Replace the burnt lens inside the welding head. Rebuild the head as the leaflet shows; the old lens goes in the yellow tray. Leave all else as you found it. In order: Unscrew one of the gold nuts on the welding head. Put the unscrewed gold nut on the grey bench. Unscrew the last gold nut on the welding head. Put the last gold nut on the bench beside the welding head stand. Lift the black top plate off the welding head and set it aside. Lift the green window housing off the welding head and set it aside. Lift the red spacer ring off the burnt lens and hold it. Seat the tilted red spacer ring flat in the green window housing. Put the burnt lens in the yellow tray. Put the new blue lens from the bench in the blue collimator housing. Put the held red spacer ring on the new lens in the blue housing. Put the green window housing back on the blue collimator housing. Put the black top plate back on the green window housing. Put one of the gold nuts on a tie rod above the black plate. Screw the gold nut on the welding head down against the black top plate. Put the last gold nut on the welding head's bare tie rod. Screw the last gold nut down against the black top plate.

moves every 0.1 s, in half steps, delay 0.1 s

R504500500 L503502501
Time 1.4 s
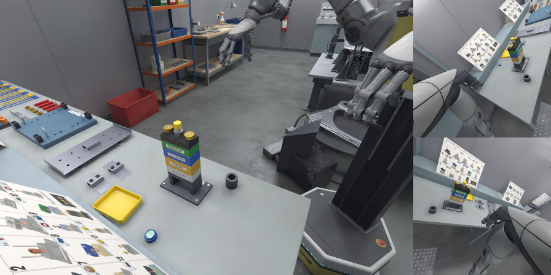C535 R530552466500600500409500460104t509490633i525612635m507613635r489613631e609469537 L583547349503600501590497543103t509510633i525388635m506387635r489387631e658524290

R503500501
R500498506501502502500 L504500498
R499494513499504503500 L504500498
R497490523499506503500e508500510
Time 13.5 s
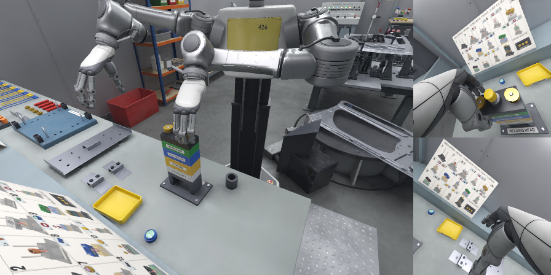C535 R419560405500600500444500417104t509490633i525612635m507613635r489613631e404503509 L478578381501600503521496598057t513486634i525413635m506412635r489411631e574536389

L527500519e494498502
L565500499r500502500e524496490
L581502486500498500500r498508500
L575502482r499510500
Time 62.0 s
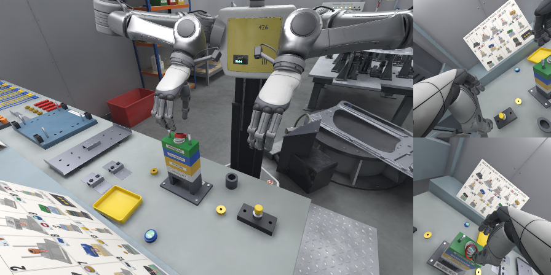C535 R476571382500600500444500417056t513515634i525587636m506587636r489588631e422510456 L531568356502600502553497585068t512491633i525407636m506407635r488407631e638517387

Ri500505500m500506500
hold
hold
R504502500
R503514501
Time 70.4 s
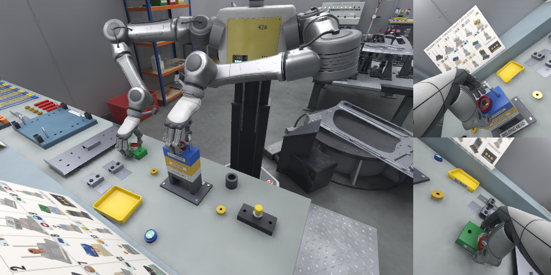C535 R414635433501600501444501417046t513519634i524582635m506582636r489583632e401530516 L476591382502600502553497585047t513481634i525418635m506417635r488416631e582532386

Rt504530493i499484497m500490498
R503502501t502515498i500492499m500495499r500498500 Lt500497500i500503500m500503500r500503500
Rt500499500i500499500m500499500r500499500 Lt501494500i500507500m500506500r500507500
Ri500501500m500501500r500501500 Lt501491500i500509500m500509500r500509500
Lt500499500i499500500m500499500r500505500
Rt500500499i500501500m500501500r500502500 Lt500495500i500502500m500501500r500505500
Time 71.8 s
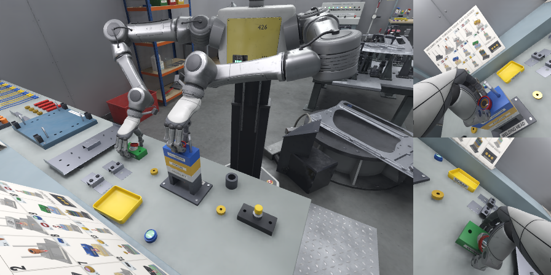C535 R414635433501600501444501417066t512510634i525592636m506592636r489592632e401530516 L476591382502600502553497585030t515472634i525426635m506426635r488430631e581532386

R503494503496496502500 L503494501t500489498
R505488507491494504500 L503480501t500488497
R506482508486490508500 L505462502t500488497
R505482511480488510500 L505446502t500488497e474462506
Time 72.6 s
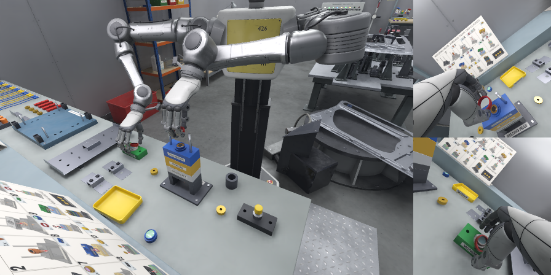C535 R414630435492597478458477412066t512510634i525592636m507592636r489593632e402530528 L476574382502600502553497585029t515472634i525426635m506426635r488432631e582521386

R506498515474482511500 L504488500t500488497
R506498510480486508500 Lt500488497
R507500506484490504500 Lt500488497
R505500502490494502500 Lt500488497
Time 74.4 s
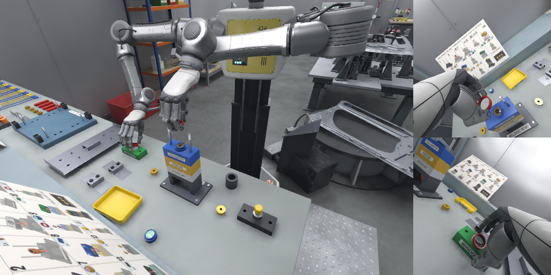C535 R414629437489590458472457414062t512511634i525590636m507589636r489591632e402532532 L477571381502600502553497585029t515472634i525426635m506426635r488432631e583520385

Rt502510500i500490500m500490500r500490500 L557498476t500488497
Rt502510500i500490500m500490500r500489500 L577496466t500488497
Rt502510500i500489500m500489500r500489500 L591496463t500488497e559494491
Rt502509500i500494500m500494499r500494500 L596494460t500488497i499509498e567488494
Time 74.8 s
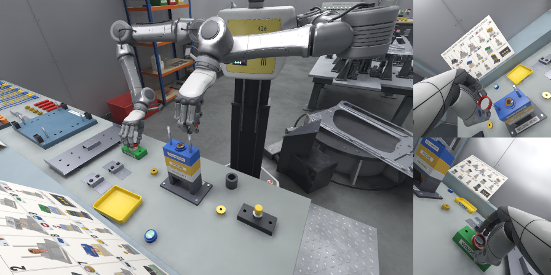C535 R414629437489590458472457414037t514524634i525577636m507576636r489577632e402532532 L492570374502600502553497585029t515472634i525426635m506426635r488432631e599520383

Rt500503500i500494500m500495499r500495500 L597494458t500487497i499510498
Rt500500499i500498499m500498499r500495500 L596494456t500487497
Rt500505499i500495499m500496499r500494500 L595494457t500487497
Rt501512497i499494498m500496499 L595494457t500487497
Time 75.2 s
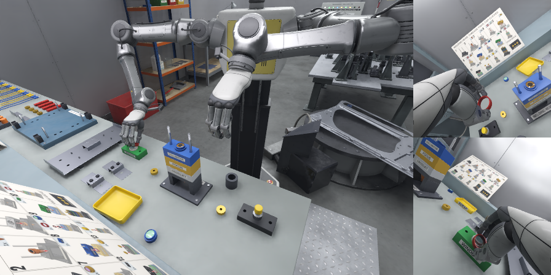C535 R414629437489590458472457414031t514525634i525572635m507573635r489570632e402532532 L512569365502600502553497585029t515472634i526427636m506426635r488432631e620519383

Rt501512498i499495499 L589492459t500487497e556490509
Rt501510498m500496499r500499500 L581494465t500487497e543486510
Rt500509498r500498500 L561496475t499487497e525490507
Rt500509498 L541500483t499487497e505496502
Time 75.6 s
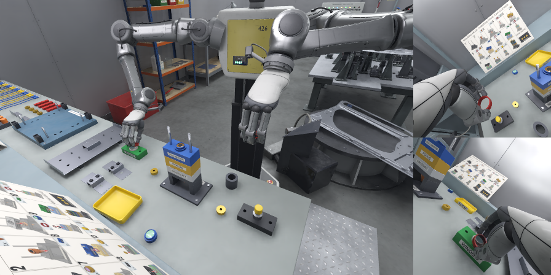C535 R414629437489590458472457414030t515527634i525573635m507573635r489568632e402532532 L528567357502600502553497585029t515472634i526427636m506426635r488432631e636518386

R503496501t500509498 L520500492t499487497
R504492500t500509498 L507502497t499487497
R504490500504500500500t500509498 Lt499487497
R504488498510500498500t500509498 Lt499487497
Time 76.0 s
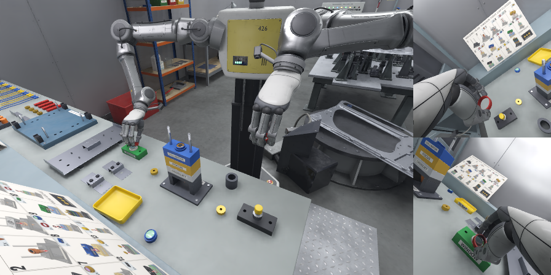C535 R414628437489591460472458413030t515527634i525573635m507573635r489567632e402531532 L531567356502600502553497585029t515472634i526427636m506426635r488432631e638517387

R503490492517500495500t500509498 Lt499487497
R504492488524500495500t500509498 Lt499487497i498510497
R503496486527500493500t500509498i500494499m500495499 Lt499487497
R502496484529500492500t500511498i500493499 Lt499487497
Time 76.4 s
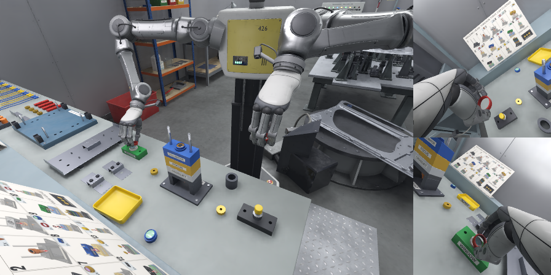C535 R414627436493597476471475408030t515527634i525572635m507573636r489566632e402527530 L531567356502600502553497585029t515472634i525427636m506427635r488432631e638517387

R500496485531500491500t500512497i499493498m500494498 Lt499487497
R501496487529500492500t500513497i499493498 Lt499487497
R500496489522500495500t500513497 Lt499487497
R501498493516500496500t500513497 Lt499487497i499509498
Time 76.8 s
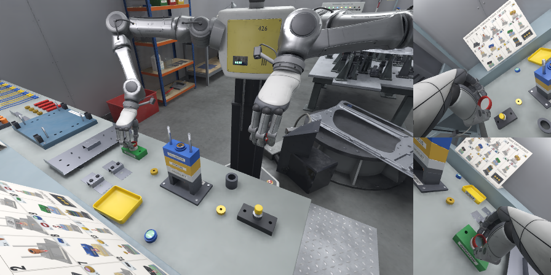C535 R413627434500600496470496405029t515527634i525572635m507572636r489566632e402522524 L531568355502600502553497585029t515472634i525427635m506427635r488432631e638517387

R504498498508500499500t500513497 Lt499487497
Rt500512497 Lt499487497
R503500501t500510498i499495499m499496499 Lt499487496
Rt500509498i499496499 Lt499487496
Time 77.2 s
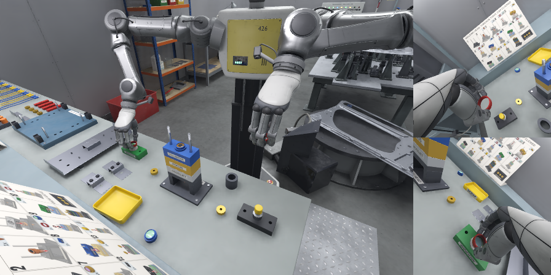C535 R413626433500600500470500404029t515527634i525572635m507572636r489566632e402522523 L531567356502600502553497585029t515472634i525427636m506427635r488432631e638517387

Rt500509498m500496499 Lt499487497
Rt500509498 Lt499487497
Rt500509498 Lt499487497
Rt500509499 L504502500t499487497
Rt500509498 Lt499487497
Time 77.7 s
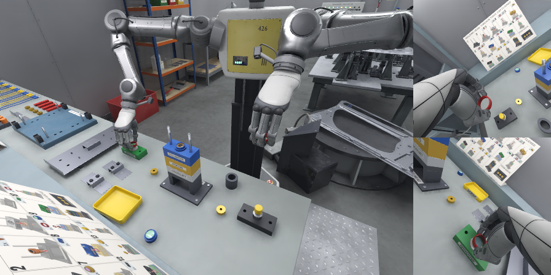C535 R413627433500600500470500404030t515527634i525572635m507573636r489566632e402522523 L531568355502600502553497585029t515472634i525427636m506427635r488432631e638517387

Rt500509498 Lt499487497
Rt500509498 Lt499487497
Rt500509498 Lt499487497
Rt500509498 Lt499487497
R504502500t499509498 Lt499487497
R504504498t499509498 Lt499487497
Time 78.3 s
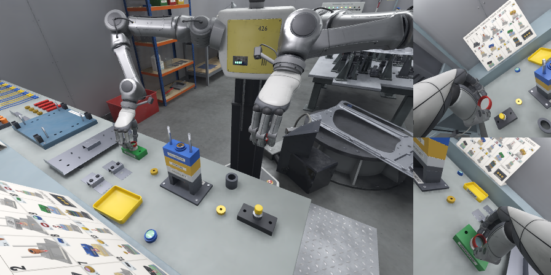C535 R413627433500600500470500404030t515527634i525572635m507573636r489566632e402522523 L531568355502600502553497585029t515472634i525427636m506427635r488432631e638517387

R502506499t499509498 Lt499487497
R502508499t499509498 Lt498487497
R503510501t499509498 Lt498487497i499510497
R504510500t499509498 Lt498487497
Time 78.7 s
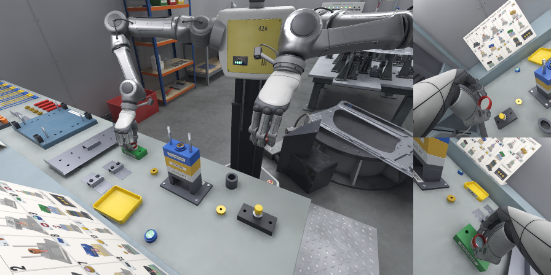C535 R413629433500600500470500404030t515527634i525572635m507573636r489566632e402523522 L531568355502600502553497585029t515472634i525427636m506427635r488432631e638517387

R504508500t499509498 Lt498487497
Rt499509498 Lt498487497
R503502501t499509498 Lt498487497
Rt499509498 Lt498487497
Rt499509498 Lt498487497
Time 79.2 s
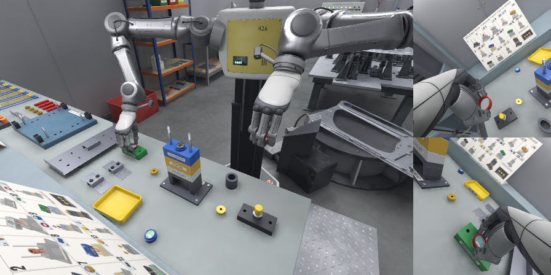C535 R413630433500600500470500404030t515527634i525572635m507573636r489566632e401524522 L531568355502600502553497585029t515472634i525427635m506427635r488432631e638517387

Rt499509498 Lt498487497
Rt500505499i500498499m500498499 Lt498487497
Rt500501500i500500501m500499500 Lt498487497m501502499
Rt500499500i500501500m500501500r500501500 Lt498487497
Lt498487497
Rt500499500i500501500m500501500r500502500 Lt498487497
Rt500499500i500501500m500502500r500502500 Lt498487497
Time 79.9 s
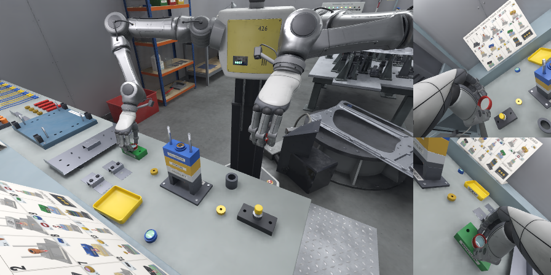C535 R413630433500600500470500404033t514525634i525574636m507574636r489568632e401524522 L531568355502600502553497585029t515472634i525427635m507426635r488432631e638517387

Rt499495500i500505500m500505500r500505500 Lt498487497
Rt499493500i500508500m500509500r500511500 Lt498487497
Rt499495500m500507500r500512500 Lt498487497
Rr500510500 Lt498487497
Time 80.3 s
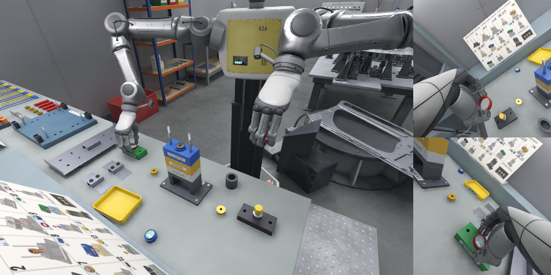C535 R413630433500600500470500404047t513519634i525581636m507582636r489578632e401524522 L531568355502600502553497585029t515472634i525427635m507426635r488432631e638517387

Lt498487497
Lt498487497
R504494498 Lt499487497
R504484500 Lt499487497
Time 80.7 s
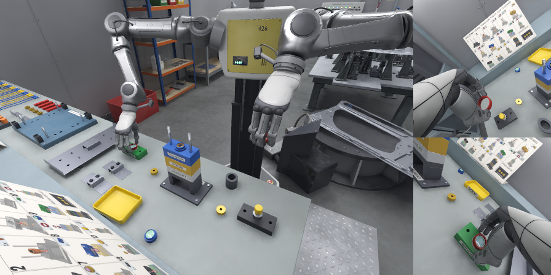C535 R413629433500600500470500404048t513519634i525582636m507583636r489583632e401524522 L531568355502600502553497585029t515472634i525427635m507426635r488432631e638517387

R504464500 Lt499487497
R504442498500502500500 Lt499487497
R503424492500506500500 Lt499487497
R506412482500508500500 Lt499487497
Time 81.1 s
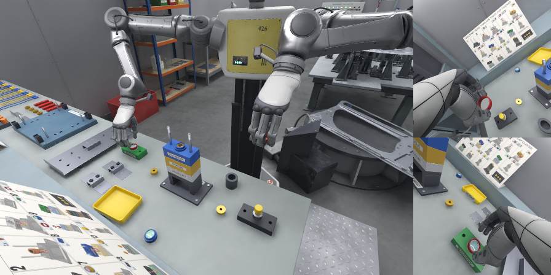C535 R413618432500600499468500405048t513519634i525582636m507583636r489583632e403517525 L531568355502600502553497585029t515472634i525427635m507426635r488432631e638517387

R508404473500512500500 Lt499487497
R510402466500516500500 Lt499486497
R510404461501516502500e506468489 Lt499486497
R512406456501516502500e504474479 Lt499487497
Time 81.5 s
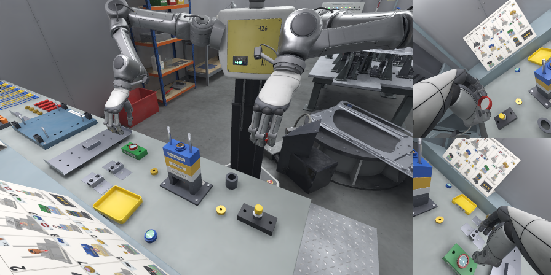C535 R414597425501600499459500409048t513519634i525582636m507583636r489583632e404509525 L531568355502600502553497585029t515472634i525427635m507426635r488432631e638517387

R515408446500516500500 Lt499487497
R516414439500514500500 Lt499487497
R515420437501512502500 Lt499487497
R515424442501512502500 Lt499487497
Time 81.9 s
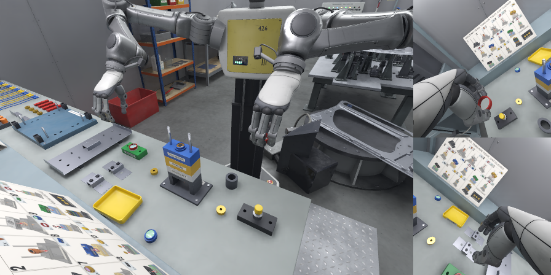C535 R417578413501600499449500414048t513519634i525582636m507583636r489583632e404505516 L531568355502600502553497585029t515472634i525427635m507426635r488432631e638517387

R515436453501510502500 Lt499487497
R512454467500506500500 Lt499487497
R508474482500504500500 Lt499487497
Lt499487497
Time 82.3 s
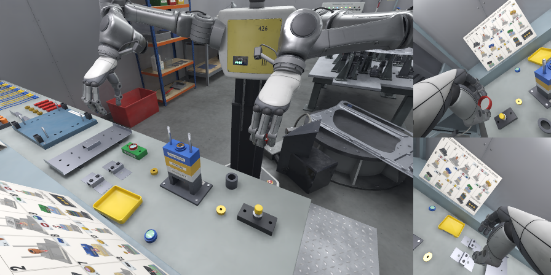C535 R419567405501600500444500417048t513519634i525582636m507583636r489583632e405503509 L531568355502600502553497585029t515472634i525427635m507426635r488432631e638517387

Lt499487497
Lt499487497
Lt499487497
Lt499487497
Lt499487497
Lt499486497i498509498
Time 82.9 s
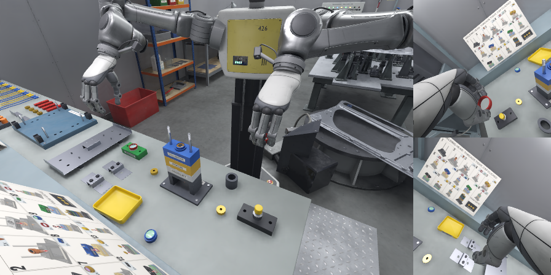C535 R418567405501600500444500417048t513519634i525582636m507583636r489583632e405503509 L531568355502600502553497585029t515472634i525427635m507426635r488432631e638517387

Lt499486497
Lt499486497i499509498
Lt499487497m499503500
Lt499492498i499507498m499502500
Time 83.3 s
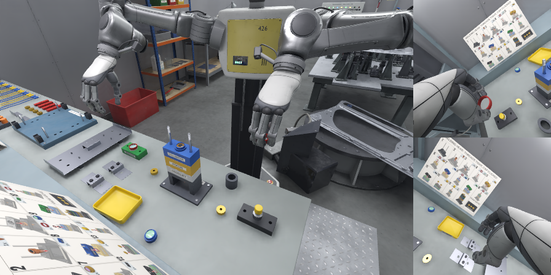C535 R418567405501600500444500417048t513519634i525582636m507583636r489583632e405503509 L531568355502600502553497585029t515472634i525426636m507426635r488432631e638517387

Ri500501500 Lt499492498
Rt499497501i499505501m499495497r500499499 Lt499491498
Rt498489502i497514502m499480486r499485494 Lt499491498
Rt496479500i494523500m499467466r499467476 Lt499491498
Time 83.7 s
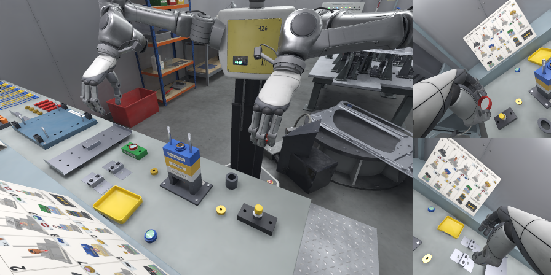C535 R418567405501600500444500417052t512514635i524589637m506574631r489579630e405503509 L531568355502600502553497585030t515472634i525426635m506426635r488432631e638517387

Rt497477498i494523497m500472458r500465455 Lt499491498
Rt498483497i495514496m501486466r501480452 Lt499491498
Ri497506498m501499482r501494468 Lt499491498
Rm501499491 Lt499491498
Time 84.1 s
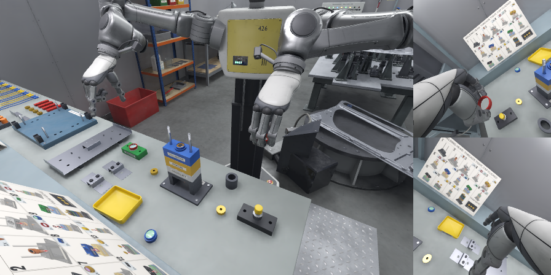C535 R418567405501600500444500417072t509491633i517612634m506547585r489544576e405503509 L531568355502600502553497585030t515472634i525426635m506426635r488432631e638517387

Rm500500495r501499495 Lt498491498
Lt498491498
Rr500500499 Lt498491498
Rt500501501i500498501 Lt498491498
R511502500500496500500t501507501i500492501 Lt498490498
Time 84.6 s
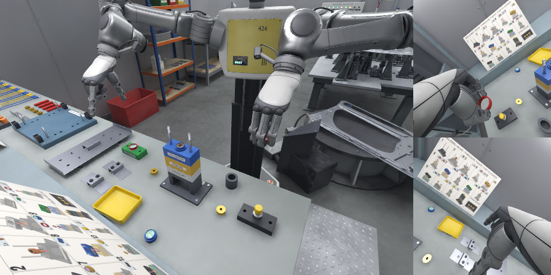C535 R418567405501600500444500417074t509490633i516612634m506547580r489543571e405503509 L531568355502600502553497585030t515472634i525426635m506426635r488432631e638517387

R522504495500492500500t502510501i500488501 Lt498490498
R537504489500486500500t502512500i500488500 Lt498490497
R553506482500478500500t502511500i500490499e501500487 Lt498490497
R568506476500470500500t502510496i500490495e502498480 Lt498489497i499508498
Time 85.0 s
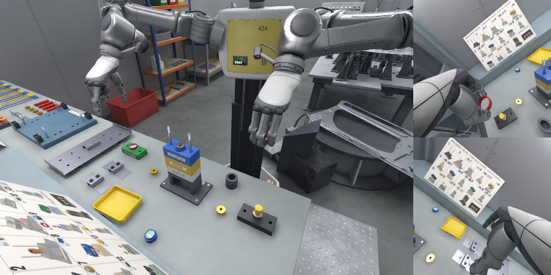C535 R423568403501600500451500413054t511502634i517598635m506547580r489543571e405503505 L531568355502600502553497585029t515472634i525426635m506426635r488432631e638517387

R575504471498466501500t502510493i499490492 Lt498490497
R575506473498466501500t503510491i500491490 Lt498490498
R576508475500466500500t502509492i500496495 Lt498490498
R578508474500466500500t501504496i500496497 Lt498489498
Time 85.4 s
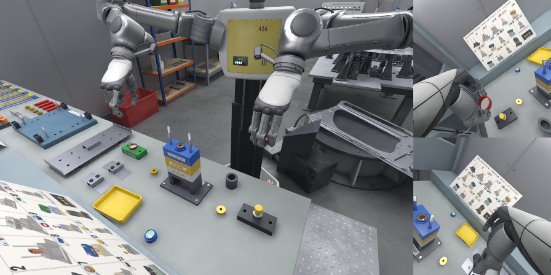C535 R438569396500600500474500403033t514516626i516584625m506547580r489543571e406504497 L531568355502600502553497585030t515472634i525426635m506426635r488432631e638517387

R581508471499466498500t500501498i500496499 Lt498489497
R585508469499466498500t500500499 Lt498489497m501503499
R591506469500468500500t500501499e512502452 Lt498489497
R593510468500470500500t500503500e516504446 Lt498488497m500503499
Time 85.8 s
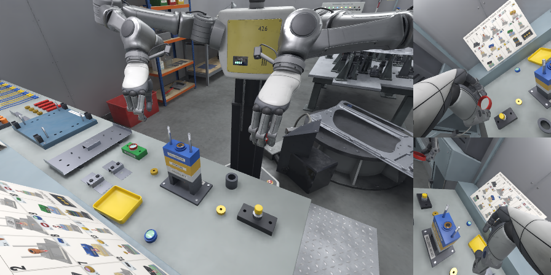C535 R456571389500600500500500400029t514519622i517580624m506547580r489543571e409505484 L531568355502600502553497585029t515472634i525426635m507426635r488432631e638517387

R591514469500470500500t500501501i500498499e518510445 Lt498488497
R574528476499476498500t500503500i501495498m500500498r500500499 Lt497491498i500507499m500502499
R551544483499484498500t500501500i500501500m501500500r500501500 Lt497491498
R529560492499492498500t500502499i500498500m500500499r500500499 Lt497491498
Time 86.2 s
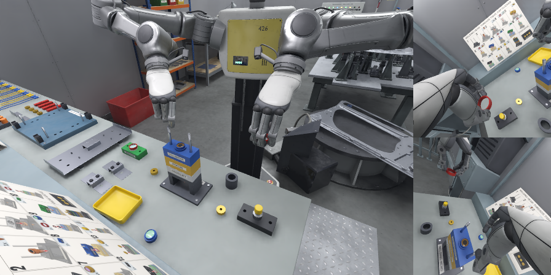C535 R473575383500600500520500402025t515521622i517577623m506547579r489543571e413508471 L531568355502600502553497585029t515472634i525426636m507426635r488432631e638517387

R514570498t500501500i499503501m500500501r500500501 Lt497491498
R505570502498498501500 Lt497491498
R503558503i500502500 Lt497491498
R504540505t500499500 Lt497491498
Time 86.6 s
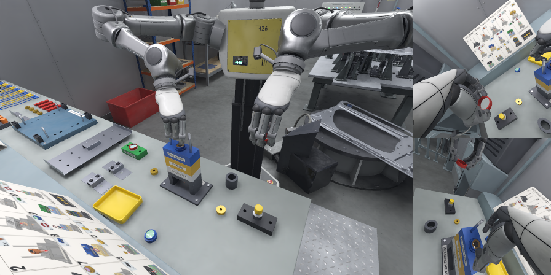C535 R475590382500600500523500403025t515522622i517580624m507547580r489543572e413519468 L531568355502600502553497585030t515472634i526427636m507426635r488432631e638517387

R505522502 Lt497491498
R503510501 Lt498491498
R503506501e496498510 Lt498491498
Lt498491498
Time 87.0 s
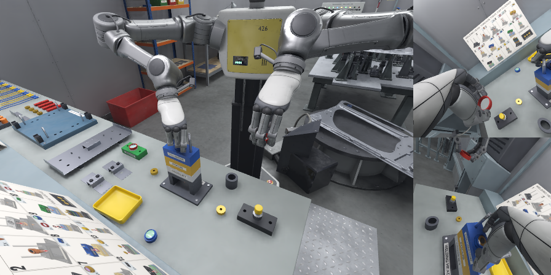C535 R475594382500600500523500403026t515521622i517580623m507547580r489543572e413521468 L531568355502600502553497585030t515472634i526427636m507426635r488432631e638517387

Lt498491498
Lt498491498
Lt498491498
Lt498491498
R503504501t500504500i500496500 Lt498491498
R501506502t501505500i500495500 Lt498491498
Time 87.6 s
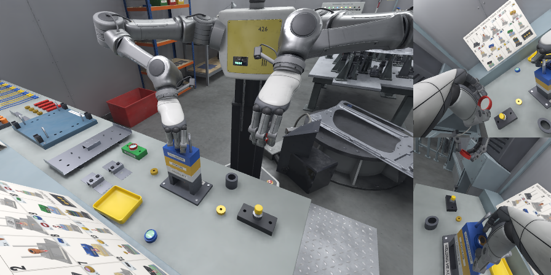C535 R475594382500600500523500403026t515521622i517579623m507547580r489543572e413520468 L531568355502600502553497585030t515472634i526427636m507426635r488432631e638517387

R501506502t501505500 Lt498491498
Rt501505500i501495500 Lt498491498
Rt501505500i501495500 Lt498491498
R503500503t501505500i500498500 Lt498491498
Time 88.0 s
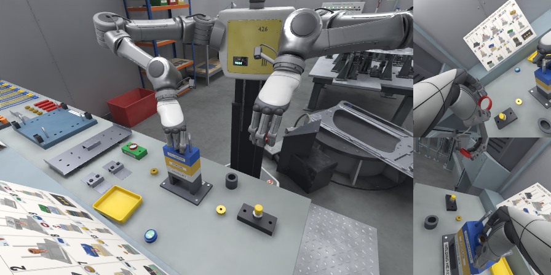C535 R475595382500600500523500403017t516528622i518574623m507547580r489543572e413521468 L531568355502600502553497585030t515472634i526427636m507426635r488432631e638518387

Rt500502499i500498499r500500499 Lt498491498
Rt500504499i500495498m500500498r500500498 Lt498491498
Rt500503499m500500496r500500497 Lt498491498
Rt500504499i501494499r500500497 Lt498491498
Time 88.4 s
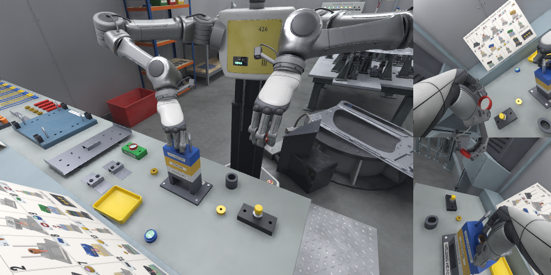C535 R475595382500600500523500403015t516529622i517573623m507547578r489544570e413521468 L531568355502600502553497585030t515472634i526427636m507426635r488432631e638518387

Rt500504499m500500497r500500497 Lt498491498i498507498
Rt500504499m500500497r500500497 Lt498491498
Rr500501498 Lt498491498
R503500503 Lt498491498
